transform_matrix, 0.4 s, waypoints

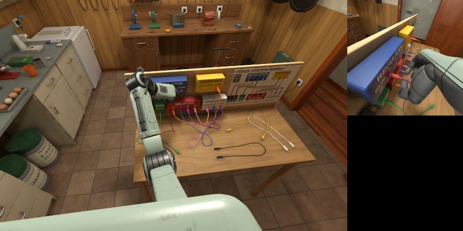R 76 732 269, 0 43 -90, 100 0 0, 10, tips 22 35 128, 23 78 130, 8 52 90, -13 48 79. Base. Head 83 48. Camera 39 79 847, 8 66 -74, 99 -12 0
matrix: -0.006 1.000 0.002 0.076 0.904 0.004 0.427 0.732 0.427 0.004 -0.904 0.269; gripper: 0.010; thumb: 0.022 0.035 0.128; index: 0.023 0.078 0.130; middle: 0.008 0.052 0.090; ring: -0.013 0.048 0.079
base: 0.000 0.000 0.000
head: 1.452 0.839

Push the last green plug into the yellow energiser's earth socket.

matrix: -0.228 0.973 0.040 0.092 0.958 0.217 0.189 0.608 0.176 0.081 -0.981 0.181; gripper: 0.011; thumb: 0.022 0.036 0.128; ring: -0.013 0.048 0.080
